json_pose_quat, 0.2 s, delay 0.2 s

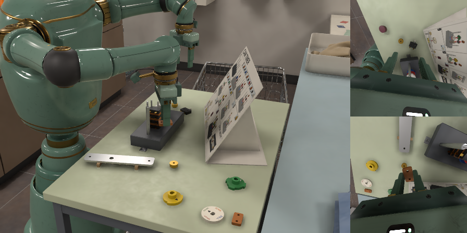R 499 -188 154, 0 0 -100, -47 88 0, 24. L 443 214 201, 0 0 -100, 90 -44 0, 56. Base. Camera 814 -1149 662, -26 86 -44, 96 29 0
{"right": {"position": [0.499, -0.188, 0.154], "rotation": [0.000, -0.240, 0.971, -0.002], "gripper": 0.024}, "left": {"position": [0.443, 0.214, 0.201], "rotation": [0.001, 0.848, 0.529, 0.000], "gripper": 0.056}, "base": [0.000, 0.000, 0.000]}

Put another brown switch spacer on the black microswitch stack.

{"right": {"position": [0.479, -0.114, 0.176], "rotation": [0.000, -0.120, 0.993, -0.003], "gripper": 0.010}}
